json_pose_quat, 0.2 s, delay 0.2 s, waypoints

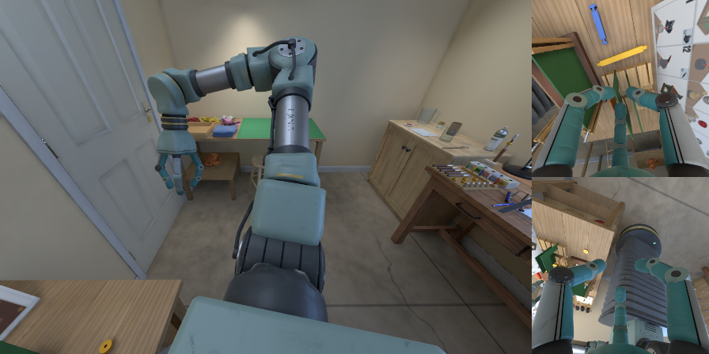R 336 -429 322, 0 29 -96, -100 0 0, 49, tips 0 -33 147, 28 16 147, -28 16 146. L 597 85 181, 0 0 -100, 91 41 0, 20, tips 0 18 147, 15 -9 146, -16 -9 146. Base. Head -80 35. Camera 41 -90 621, 14 -81 -58, -98 -17 0
{"right": {"position": [0.336, -0.429, 0.322], "rotation": [0.105, -0.699, 0.700, 0.104], "gripper": 0.049, "thumb": [0.000, -0.033, 0.147], "index": [0.028, 0.016, 0.147], "middle": [-0.028, 0.016, 0.146]}, "left": {"position": [0.597, 0.085, 0.181], "rotation": [0.000, -0.544, -0.839, 0.001], "gripper": 0.020, "thumb": [0.000, 0.018, 0.147], "index": [0.015, -0.009, 0.146], "middle": [-0.016, -0.009, 0.146]}, "base": [0.000, 0.000, 0.000], "head": [-1.396, 0.610]}

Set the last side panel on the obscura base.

{"right": {"position": [0.336, -0.428, 0.322], "rotation": [0.102, -0.703, 0.696, 0.101], "thumb": [0.000, -0.032, 0.147]}, "left": {"position": [0.598, 0.085, 0.181], "rotation": [0.000, -0.544, -0.839, 0.002], "index": [0.016, -0.009, 0.146]}, "base": [0.007, 0.003, -0.112], "head": [-1.381, 0.612]}
